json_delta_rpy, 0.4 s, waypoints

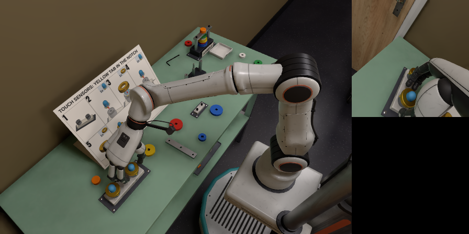R 495 345 918, 1 0 -100, 8 100 0, 59, tips 21 26 176, 34 106 178, 9 107 178, -14 58 94, -30 56 84. Camera 134 556 1749, 35 -47 -81, -82 -57 -2

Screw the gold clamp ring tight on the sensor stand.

{"arm": {"position": {"x": 0.9, "y": 0.7, "z": -0.2}, "rotation": {"roll": 0.3, "pitch": 0.5, "yaw": 22.9}, "thumb": {"thumb_x": 0.2, "thumb_y": 0.2, "thumb_z": 0.0}, "middle": {"middle_x": 0.0, "middle_y": 0.3, "middle_z": -0.1}, "ring": {"ring_x": 0.0, "ring_y": 0.1, "ring_z": -0.8}, "little": {"little_x": 0.2, "little_y": 0.1, "little_z": -0.6}}}
